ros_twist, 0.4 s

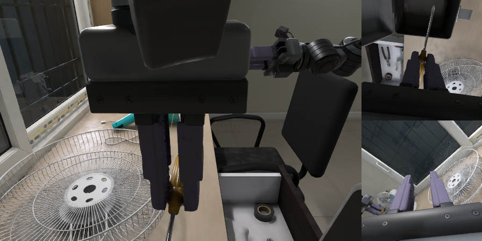R 480 103 352, 62 79 4, 62 -45 -64, 30. L 297 529 331, 0 0 -100, 81 59 -1, 14. Base. Camera 182 646 461, 62 -67 -40, -74 -67 -3

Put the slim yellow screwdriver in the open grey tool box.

right_twist: {linear: {x: 0.000, y: 0.000, z: 0.000}, angular: {x: 0.00, y: 0.00, z: 0.00}}
right_gripper: {position: 0.030}
left_twist: {linear: {x: 0.000, y: 0.000, z: 0.000}, angular: {x: 0.00, y: 0.00, z: 0.00}}
left_gripper: {position: 0.000}
cmd_vel: {linear: {x: -0.101, y: 0.151}, angular: {z: -0.049}}
